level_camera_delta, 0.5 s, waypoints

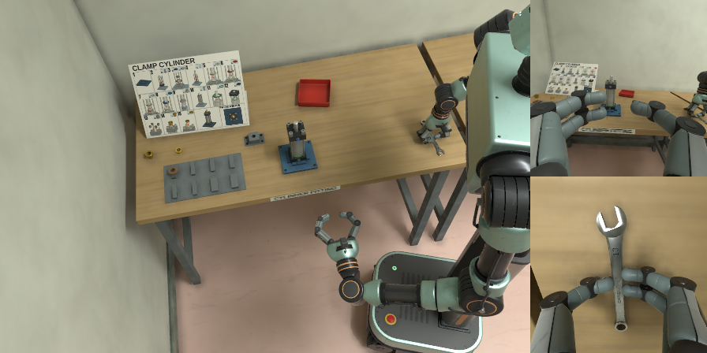R 504 1469 1086, 0 100 0, -98 0 -22, 9, tips 0 -14 129, 12 12 130, -12 12 130. L 93 1237 662, -16 -11 98, 99 0 16, 29, tips 0 24 129, 12 -23 131, -12 -23 131. Base. Camera 2317, -7 84 54, 100 9 0

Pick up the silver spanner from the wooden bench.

R501487501500500500491t500502499i500497499m500497499 L499500500500500500499t500500500i500501500m500500500 B500500500
